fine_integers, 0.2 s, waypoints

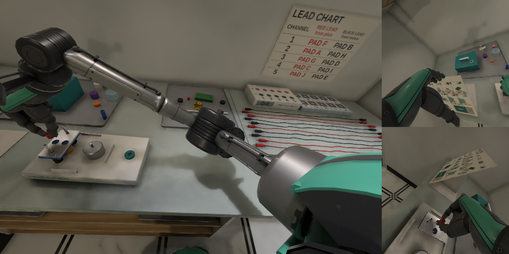R 545 115 928, -1 0 -100, 51 86 -1, 2, tips 15 35 124, 16 59 126, 7 45 62, -10 43 56, -22 42 51. L 591 287 1179, -1 0 -100, -100 -1 1, 96, tips 15 12 123, 21 -106 124, 4 -106 125, -13 -107 122, -28 -104 102. Base. Head -31 33. Camera 171 -45 1219, 59 -43 -69, -50 -86 11
54454,11474,92802,-8276,-30245,100,248,1533,3464,12427,1567,5883,12551,685,4541,6244,-992,4338,5579,-2201,4208,5089,59063,28747,117926,22276,-22144,-111,9600,1506,1199,12309,2110,-10566,12423,398,-10620,12530,-1254,-10690,12154,-2814,-10437,10222,0,0,0,-5331,5786

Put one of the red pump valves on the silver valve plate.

54528,11353,92058,-8283,-30274,6,30,1618,4276,12193,1682,5016,12241,681,4539,6231,-1001,4360,5557,-2129,4117,5077,59063,28648,117931,22221,-22204,-8,9600,1505,1199,12309,2110,-10566,12423,398,-10620,12530,-1255,-10690,12154,-2815,-10437,10222,-10,-9,1,-5331,5786
